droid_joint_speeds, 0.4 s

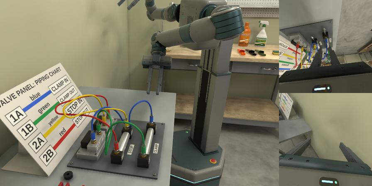R joints 7 81 51 138 -83 94 24, 423 -435 483, 76 14 -64, 30 -94 16, 128. L joints 98 60 -116 133 -133 105 -46, 525 456 173, 35 61 -71, -87 50 0, 28. Torso joints 787. Base. Camera 839 1250 549, -28 -87 -41, -95 30 0

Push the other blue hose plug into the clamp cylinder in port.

[0.00, 0.00, 0.00, 0.00, 0.00, 0.00, 0.00, 0.00, 0.22, -0.02, 0.12, -0.06, 0.23, 0.06, -0.17, 0.37, 0.002, 0.000, 0.000, 0.000]
